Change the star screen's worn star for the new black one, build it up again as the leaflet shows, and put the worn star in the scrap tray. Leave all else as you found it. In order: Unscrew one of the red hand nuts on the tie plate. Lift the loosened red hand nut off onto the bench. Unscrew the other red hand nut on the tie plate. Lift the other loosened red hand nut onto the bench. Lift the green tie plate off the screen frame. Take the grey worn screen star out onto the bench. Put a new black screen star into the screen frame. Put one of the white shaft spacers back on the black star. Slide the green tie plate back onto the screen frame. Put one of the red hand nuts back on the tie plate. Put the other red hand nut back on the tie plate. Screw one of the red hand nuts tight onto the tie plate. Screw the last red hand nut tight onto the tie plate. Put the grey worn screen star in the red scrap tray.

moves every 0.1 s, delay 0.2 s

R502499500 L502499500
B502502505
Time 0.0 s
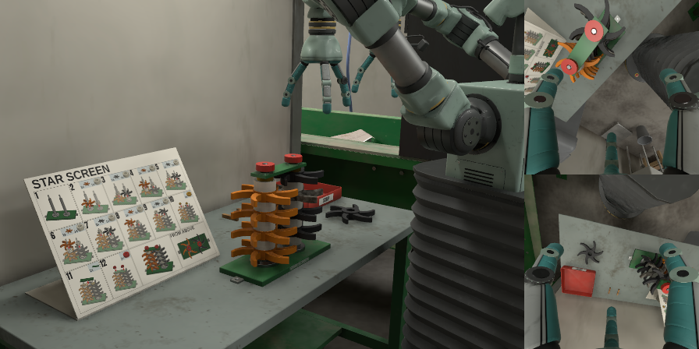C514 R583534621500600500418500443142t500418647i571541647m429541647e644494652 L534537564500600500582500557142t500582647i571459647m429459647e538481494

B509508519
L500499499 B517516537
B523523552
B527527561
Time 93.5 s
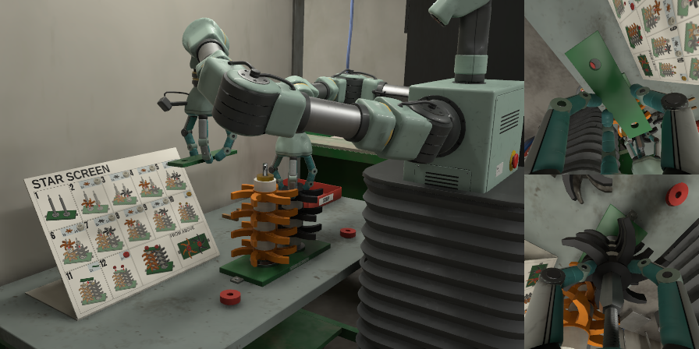C514 R522595590500600500583500444049t500468646i528516646m472517646e565537646 L473563541500600500421500561038t500538647i514484642m486484642e496526478

R502499500t500498500i502501500m498501500
R502495500t500497500i503502500m497502500
R502483500t500496500i503502500m497502500
R502466500t500490500i508505500m492505500
R502448500t500492500i507504500m493504500e502469495
R502435501
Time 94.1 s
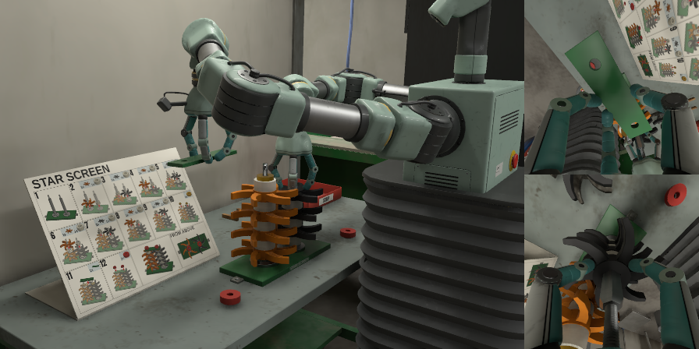C514 R522593590500600500583500444059t500463646i532519646m468519646e565536645 L473563541500600500421500561038t500538647i514484642m486484642e496526478

R501431502
R499434507
R496450521
R492470538
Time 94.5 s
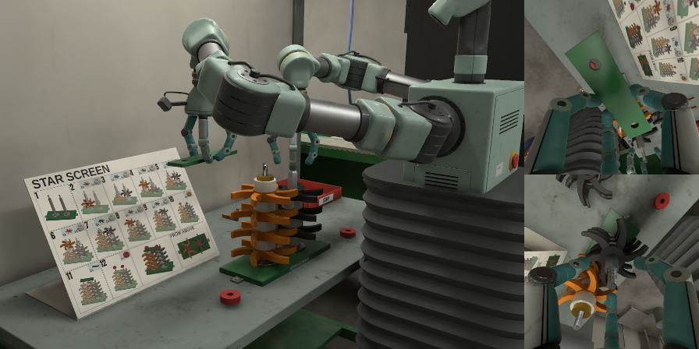C514 R521574590500600500583500444072t500456646i538522646m462522646e566524644 L473563541500600500421500561038t500538647i514484642m486484642e496526478

R489491554
R487508563
R487524564
R488537560
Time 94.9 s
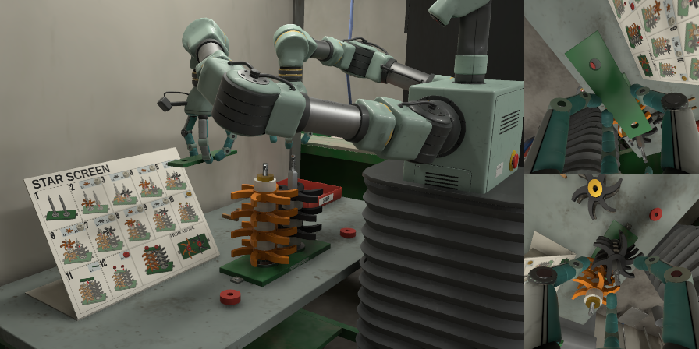C514 R518565604500600500583500444073t500456646i538522646m462522646e572516649 L473563541500600500421500561038t500538647i514484642m486484642e496526478

R490546554500499500500
R490553549
R491557545
R492560542
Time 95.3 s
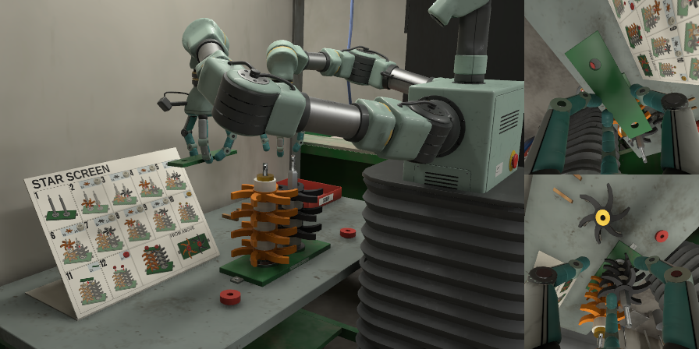C514 R514576620500600500583499444073t500456646i538522646m462522646e575521656 L473563541500600500421500561038t500538647i514484642m486484642e496526478

R493563538
R494564533e500547507
R496559524
R499550516
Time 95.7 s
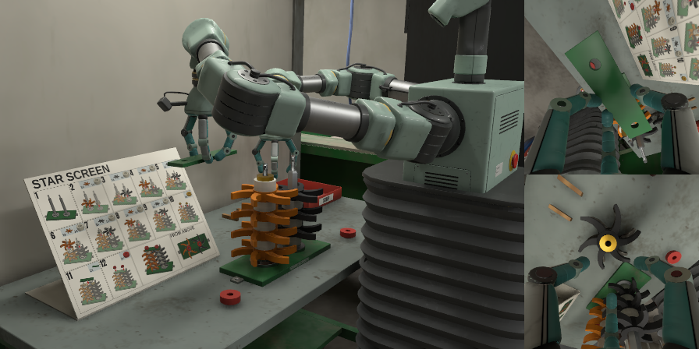C514 R511598634501600499583499445073t500456646i538522646m462522646e576537662 L473563541500600500421500561038t500538647i514484642m486484642e496526478

R501532509
hold
R502505501
hold
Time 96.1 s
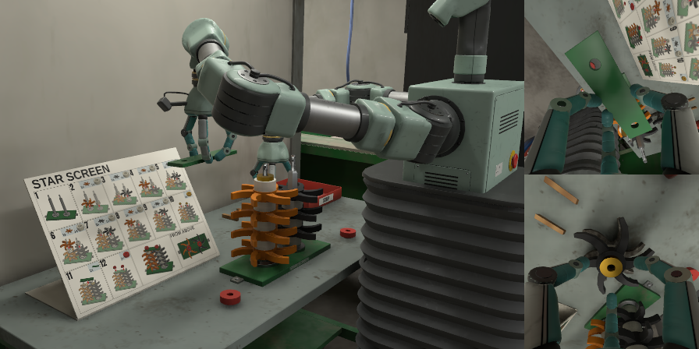C514 R510611639501600500583499445073t500456646i538522646m462522646e577546663 L473563541500600500421500561038t500538647i514484642m486484642e496526478

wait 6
Li493513495m507512495
R501498500
hold
hold
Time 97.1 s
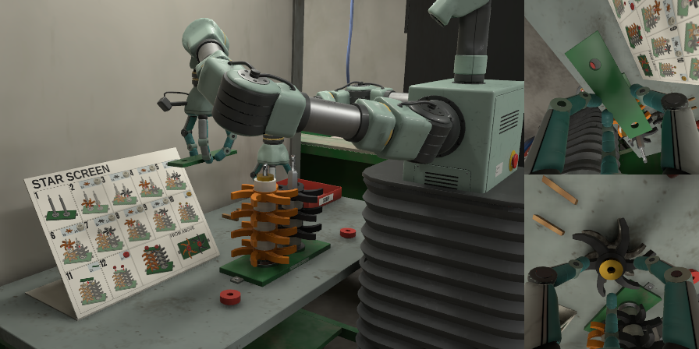C514 R510611639500600500583500445073t500456646i538522646m462522646e577546663 L473563541500600500421500561038t500538647i514484642m486484642e496526478

hold
R502509500
R502519500
R502528499
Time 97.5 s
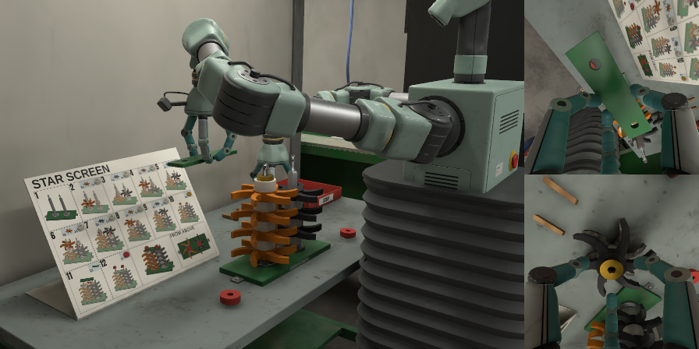C514 R510612639500600500583500445073t500456646i538522646m462522646e577546662 L473563541500600500421500561038t500538647i514484642m486484642e496526478

R502531499
R502531499
R502529500t500504500i497498500m503498500
R502522500t500512500i490494500m510494500
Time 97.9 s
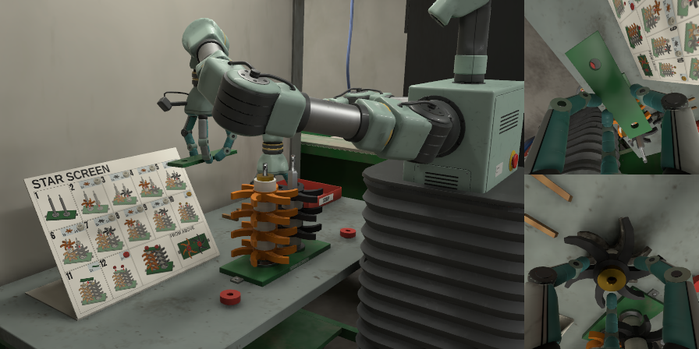C514 R510620638501600500583499445073t500456646i538522646m462522646e577551662 L473563541500600500421500561038t500538647i514484642m486484642e496526478

R502514500
R502507500t500512500i490494500m510494500
Rt500510500i490494500m510494500
Rt500502499i498499499m502499499
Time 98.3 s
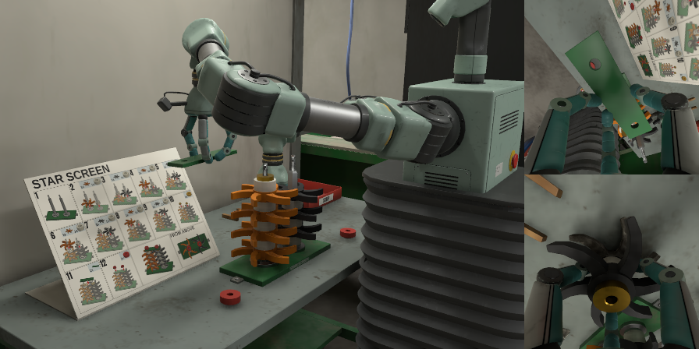C514 R510627638500600500583500445051t500467646i529517646m471517646e576556661 L473563541500600500421500561038t500538647i514484642m486484642e496526478

R502497500t500509496i489493495m511493495
R502485500t500517492i479488489m521488489
R502468500t500521492i475486488m525486488
R502446499t500520492
R502432497i477486489
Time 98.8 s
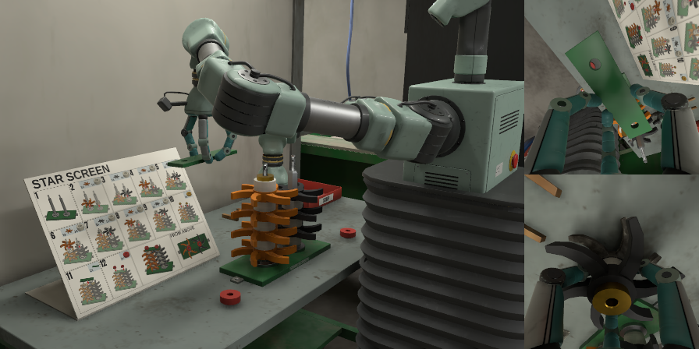C514 R510627638501600500583499445046t500469646i527515646m473516646e576556661 L473563541500600500421500561038t500538647i514484642m486484642e496526478

R504425493
R505423488
R507426480
R509430471
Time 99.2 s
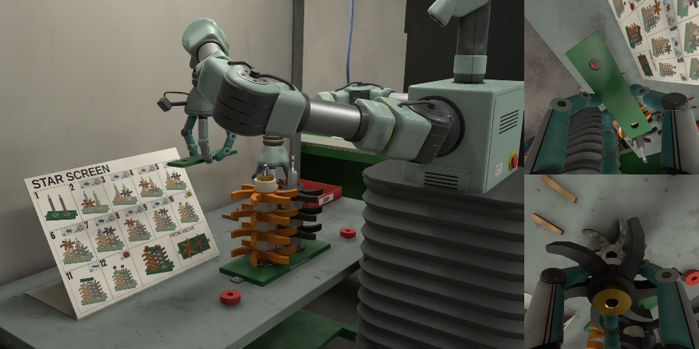C514 R510609638500600500583500445045t500470646i526515645m473516645e577544663 L473563541500600500421500561038t500538647i514484642m486484642e496526478

R511434463
R512437457
R514440452e491466478
R515444449
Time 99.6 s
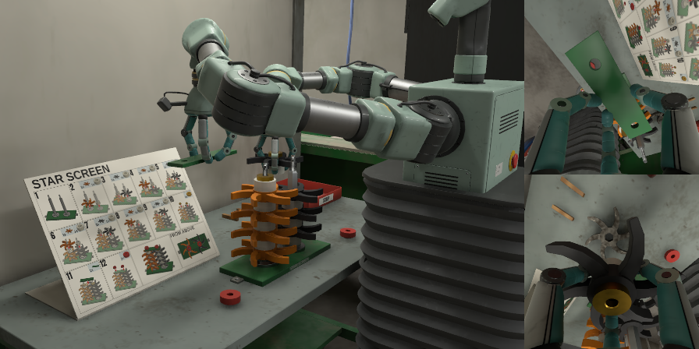C514 R512587630500600500583500445045t500470646i527515645m473516645e576530660 L473563541500600500421500561038t500538647i514484642m486484642e496526478

R517451443
R518460439
R519471435
R519482436500501500500m523485489
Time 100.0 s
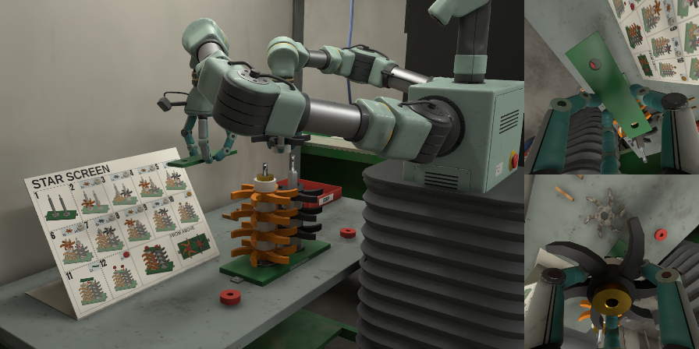C514 R515570614500600500583500445045t500470646i527515645m473516645e574519654 L473563541500600500421500561038t500538647i514484642m486484642e496526478

R516496448
R512508463
R507511481
hold
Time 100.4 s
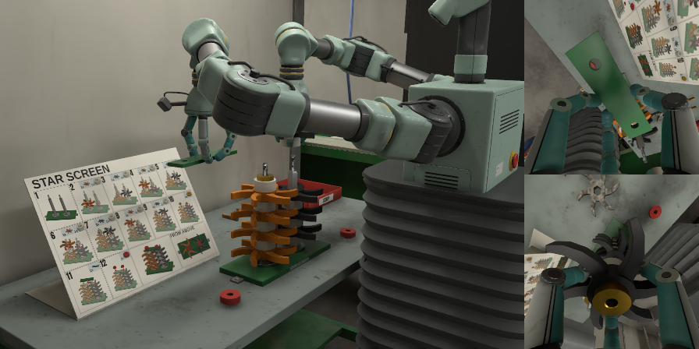C514 R520563595500600500583500444045t500470646i526516645m473515645e569515644 L473563541500600500421500561038t500538647i514484642m486484642e496526478

hold
R503499499
hold
hold
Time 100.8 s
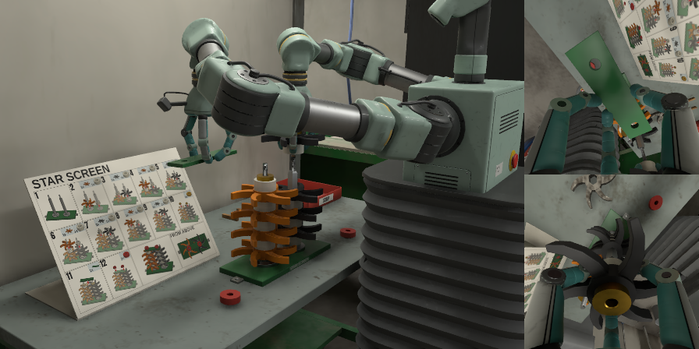C514 R521567590500600500583500444045t500470646i526516645m473515645e567517643 L473563541500600500421500561038t500538647i514484642m486484642e496526478

R502500500500498500500
R502504500500497500500
R502514500
R502524500 Li493514494m507513495
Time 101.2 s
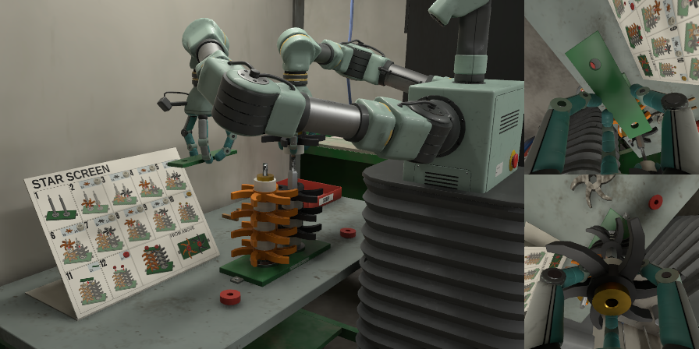C514 R522567589500600500583500445045t500470646i526516645m473515645e567517643 L473563541500600500421500561038t500538647i514484642m486484642e496526478

R502529500
R502530501
R503527500
R503525500
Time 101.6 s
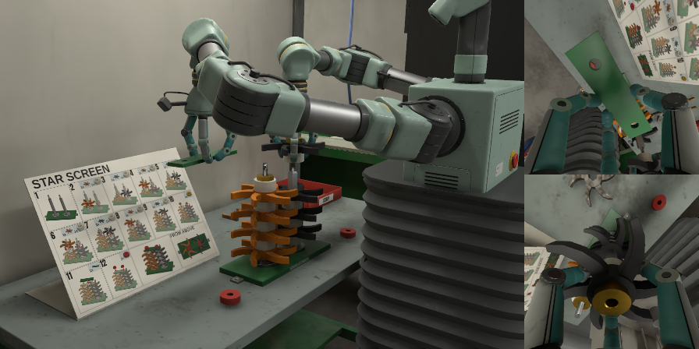C514 R522573589500600500584500446045t500470646i526516645m473515645e566521643 L473563541500600500421500561038t500538647i514484642m486484642e496526478

R503527500e496524502
R503529500e496527502
R503527500e496526501
R503522499e497520500
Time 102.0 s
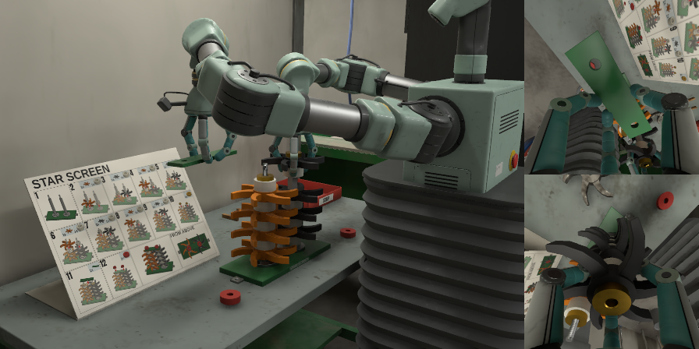C514 R522582590500600500584500446045t500469646i526515645m473515645e565528645 L473563541500600500421500561038t500538647i514484642m486484642e496526478

R503513499e498511499
Ri478485489
hold
hold
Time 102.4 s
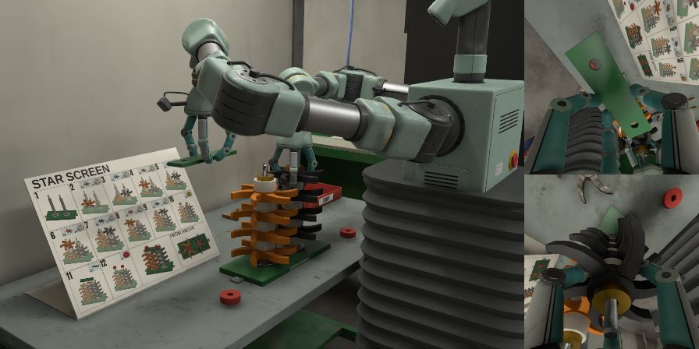C514 R522590589500600500584500446045t500469646i526515645m473515645e565534645 L473563541500600500421500561038t500538647i514484642m486484642e496526478

hold
R502501500t500515495i483489493m517490493
R502500500t500505498i494496498m506496498
R502499500t500499500i501500500m499500500
R502496500t500498500i502501500m498501500
R502483500t500497500i502502500m497502500
R502466500t500496500i503502500m497502500
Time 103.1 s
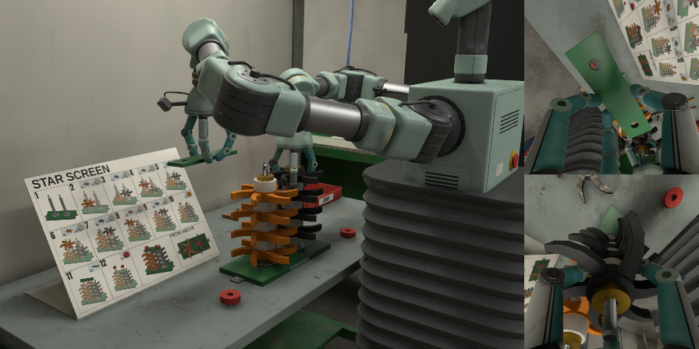C514 R522590589500600500584500446048t500467646i528515646m472515646e565534645 L473563541500600500421500561038t500538647i514484642m486484642e496526478

R501445500t500490500i509505500m491505500
R503433501500499500500t500491501i509506501m492506501
R509434505500495500500t500493501
R518445510500488500500t500499501i502502501m498502501 L504497502
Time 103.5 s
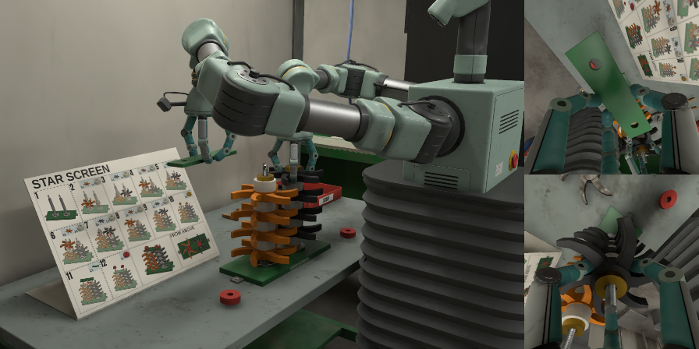C514 R522580589500600500584500446062t500460646i534519646m466519646e566524644 L473563541500600500421500561038t500538647i514484642m486484642e496526478

R532466522500477500500t500501500 L513497511
R546486533500466500500m501499500 L525497522
R556503541499457500500t500505499i494496499m506496499e536503551 L539497534
R561515544499453500500t500501500i499499500m501500500e540511554 L549496542501500501500i492512494m508512494
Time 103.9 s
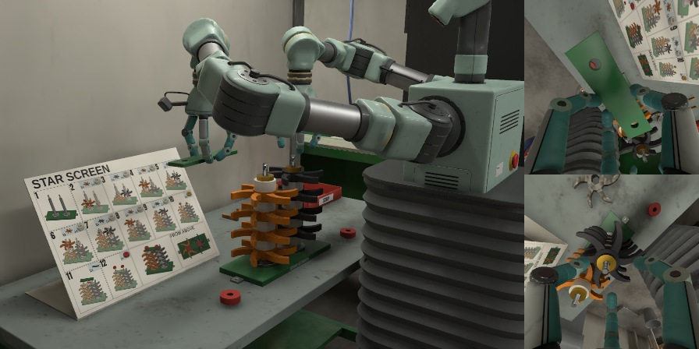C514 R527564593500600500591500459071t500457647i538522647m462522647e573514649 L474563542500600500421500561038t500538647i514484642m486484642e495526479

R561523543500451499500t500505499i495497499m505497499e541516552 L554497546
R559531541500451499500t500500501i501500500m499500500 L556498547
R552541535500451499500t500500501 L556499546
R544551530500451500500t500499500i501500500m499500500 L556499546501500500500e487505557
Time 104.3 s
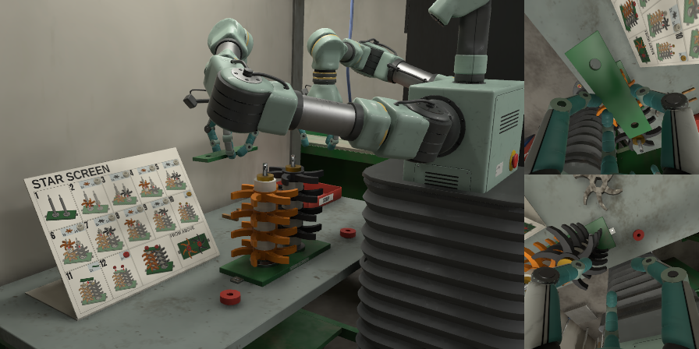C514 R545569606500600500600500508063t500460646i534520646m466520646e586518666 L489563555499600500421499561038t500538647i514484642m486484642e491526490

R535560524500450500500 L555499546
R528567519500450500500t500502499i499500500 L553501544501501501500
R521572513500450500500t500506499i494497499m506497499 L542509535
R515574508500451500500t500502500i498499500m502499500 L530516524
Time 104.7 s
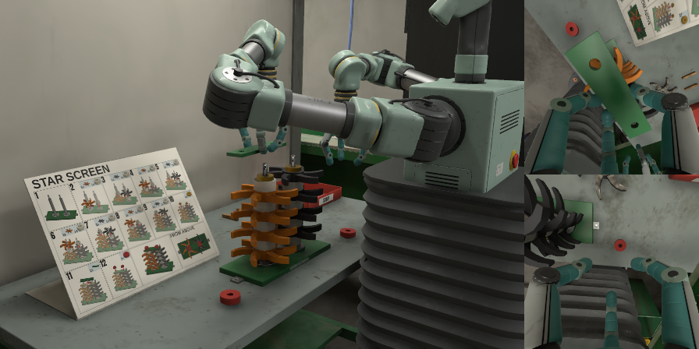C514 R557582615500600500585500552064t500460647i535520646m465520646e594525675 L504563567499600501421498561038t500538647i514484642m486484642e489527503

R509576504500454500500t500505499i492496499m508496499 L517514512
R505574501500460500500t500498501i501501501m499501501
R503567500500470500500 L503502501
R502555499500481500500
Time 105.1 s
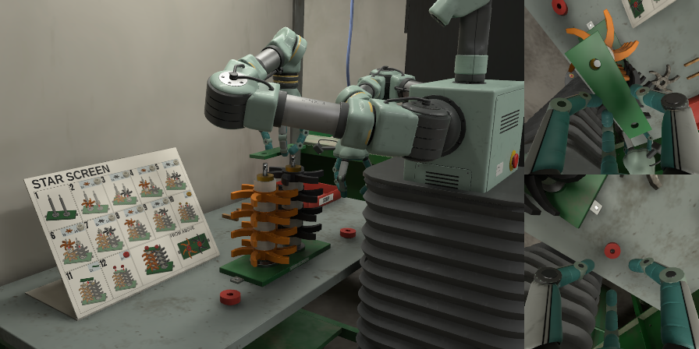C514 R563606618500600500547500588056t500464646i531518646m469518646e597537678 L515567577498600501421498562038t500538647i514484642m486484642e487530516

R502536500t500499500
R502518500500496501500
R501506500
hold
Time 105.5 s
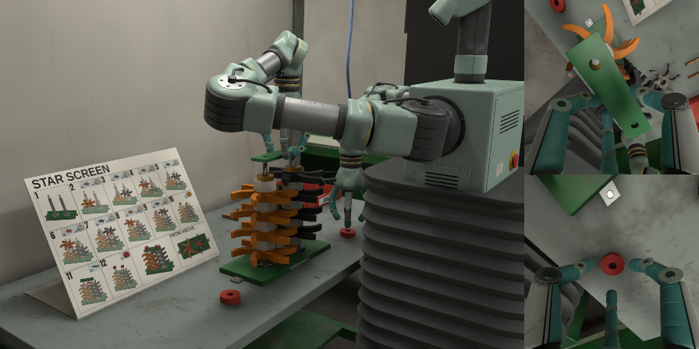C514 R563625618501600500522500598059t500462647i532519647m468519647e595548678 L515568577498600501421498562038t500538647i514484642m486484642e487531516

hold
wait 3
L502498499501500502500
L501499498501500503500
L501501498
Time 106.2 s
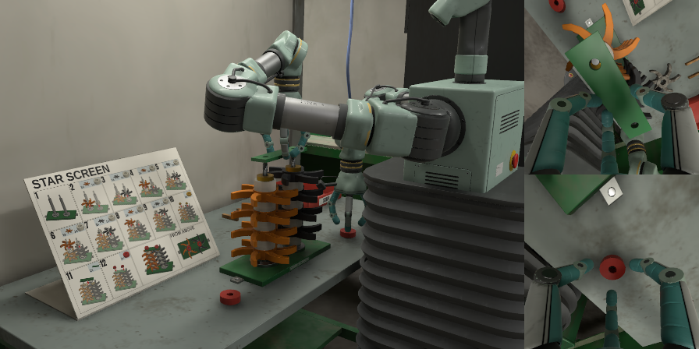C514 R563627619500600500521500598059t500462647i532519647m467519647e595549678 L515569577498600501421498562038t500538647i514484642m486484642e487531516

L501503498
L502505499
L502506499
L502504500
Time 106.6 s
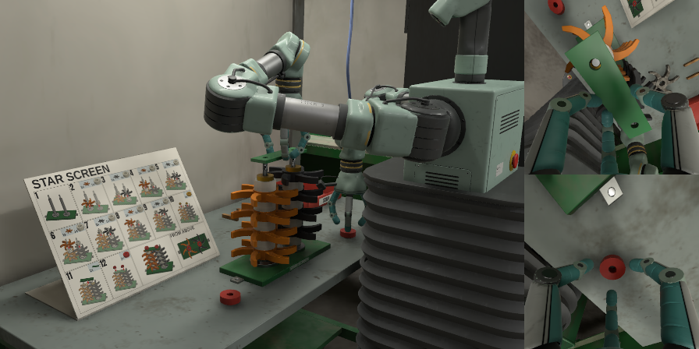C514 R563626618500600500521500598059t500462647i532519647m467519647e595549678 L515569576496600502421495562038t500538647i514484642m486484642e487531516

hold
hold
L502498500
hold
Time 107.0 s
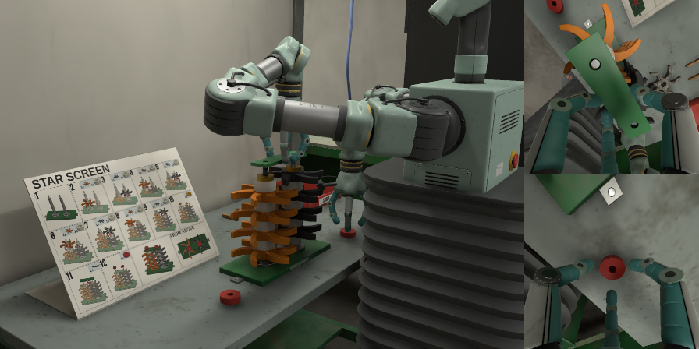C514 R563627619500600500521500598059t500462647i532519647m467519647e595549678 L515572576496600502421495562038t500538647i514484642m486484642e487533516

hold
L501503500
L501509500
L501515499
L501516499
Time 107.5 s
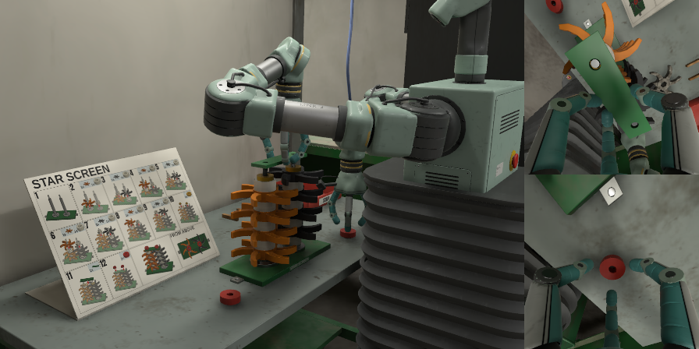C514 R563626619500600500521500598059t500462647i532519647m467519647e595549678 L515573576496600502421495562038t500538647i514484642m486484642e487534516

L502511499
L502505500
hold
hold
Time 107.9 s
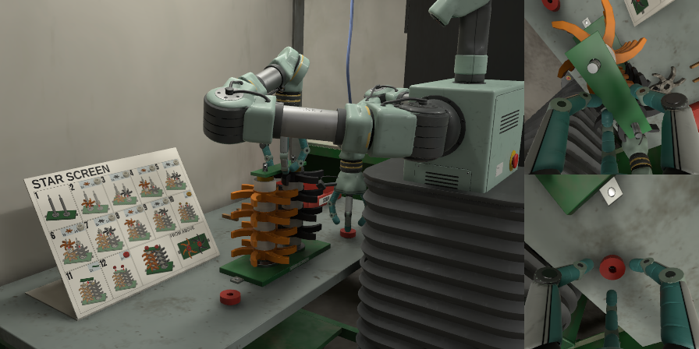C514 R563627618500600500521500598059t500462647i532519647m467519647e595549678 L515577576496600502421495562038t500538647i514484642m486484642e486537515

hold
R502505500 Lt500480494i494507497m506507497
R502510501 L501498500t500494498i508499502m492499502
R502515501 L501497500t500510500i525490505m475490505
R501515501t500504500i496498500m504498500 L501494500t500516500i530487504m470487504
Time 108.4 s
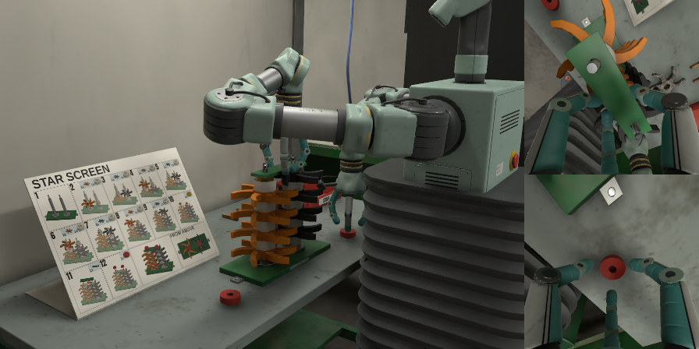C514 R563627618500600500521500598059t500462647i532519647m467519647e595549678 L515578576496600502421495562038t500538647i514484642m486484642e486537515

R501512500t500512500i489494500m510494500 L502481500t500518500i530487502m470487502
R501509500t500512500i489494500m510494500 L501467498500499500500t500499500i507502500m493501500
Rt500511500i490494500m510494500 L498457492500498500500t500501500i504502500m496502500
R501502500t500505498i493495497m507496497 L492457482500495500500i501502500m499502500
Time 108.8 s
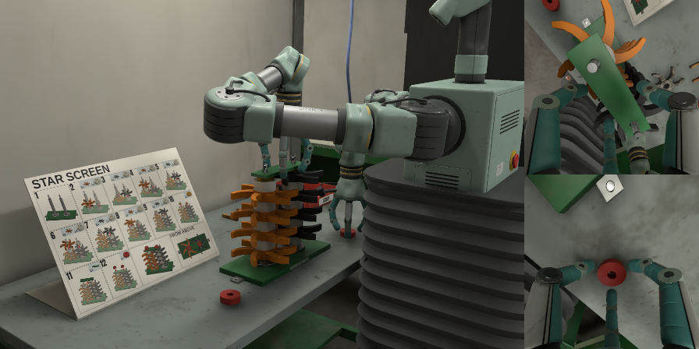C514 R563632619500600500521500598046t500469647i527516647m473516647e596553678 L515575576496600502421495562090t500553647i544471647m456471647e487534516

Rt500512495i484490492m516491492 L484470465500492500500t500503500i502500500m499500500
R501498500t500520490i475485485m525486485 L476484450500488499500t500499500i499501500m501501500
R501485500t500521491i474485485m526485486 L471496438500486499500t500492499i491505499m509506499
R501469499500497500500i474486485m525486486 L468502432500485499500t500497500i498501500m502502500
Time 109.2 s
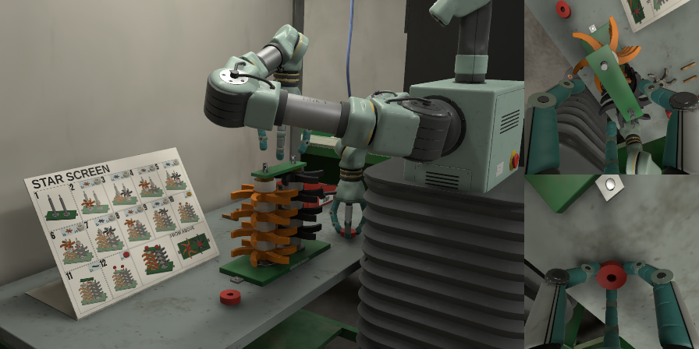C514 R563633619500600500521500598037t500473646i523513646m477513646e596553677 L512563570496600502418495557088t500552647i545474647m455474647e488527506

R500450499500490500500t500520491 L468509432500484499500t500495499i494503499m506503499
R500437499500482500500t500517493i477488488m522488489 L469515434500483499500t500499500i499501500m501500500
R501430500500475500500t500513495i481491491m518490492 L471526438500483499500i499501500m501500500
R501427499500470500500t500514494i480490490m519490491 L472536442499483499500
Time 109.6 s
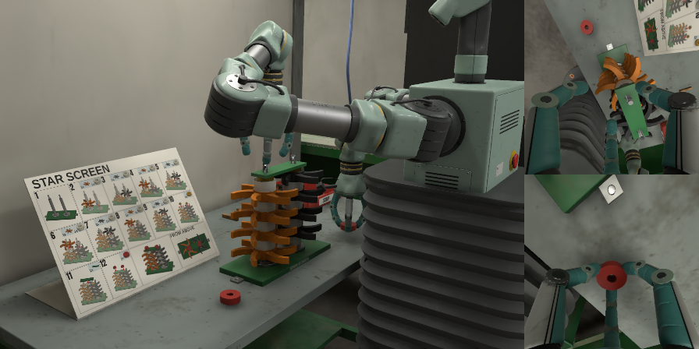C514 R563626619500600500518500598036t500474646i523513646m477513646e596548678 L502564553497600502411496545077t500547647i540477647m460477646e492529487

R498427497500466500500t500517493i478488488m522488489 L474544446499484499500t500495500i494504500m506504500
R493427494500465500500t500519491i475487486m524487487 L476550450499484499500t500497500i497502500m503502500
R485429488500464500500t500520491i474486485m525486486 L480557459499484499500t500495499i494503499m506504499
R477432483500465500500 L485563468499484499500t500488498i486508497m514508497
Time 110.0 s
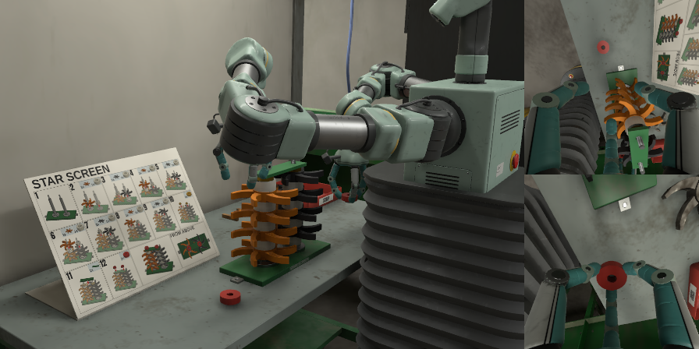C514 R562601618500600500483500599037t500474646i523513646m477513646e598525677 L492576532498600502403498526070t500543646i537479647m463479646e502539463

R470437477500464499500m526486486 L490569477499484500500t500497500i496502500m503502500
R465442473500465499500 L494572484499484500500t500492499i489506498m510506498
R459450469500464500500 L498574491500485500500t500503502i506497502m494497502
R455457466499465500500 L501573495500486500500t500502501
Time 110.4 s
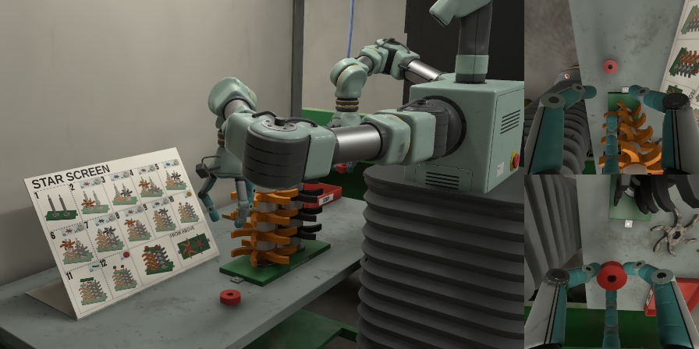C514 R555580613500600500448500585036t500474646i523513646m477513646e594510669 L486596522500600500400500509051t500536645i528484645m472484645e508545455

R451465463499464500500t500513495i481490491m519491492 L502567498500489500500t500504501
R449471461499465500500 L503557499
R447478459500465501500 L502538500i501499500m499499500
R449486460500468501500
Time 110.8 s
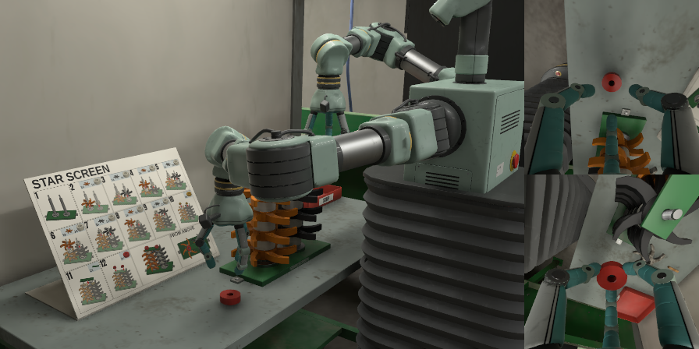C514 R542568604501600500423501563036t500474646i523513646m477513646e586503658 L485617520500600500400500495058t500537647i532482647m468482647e509548454

R459497468500474501500t500514494i480490490m520490490 L502506500
R472507478500481501500t500515494i479489490m522490490
R486509488t500517493i476487488m524488488
hold
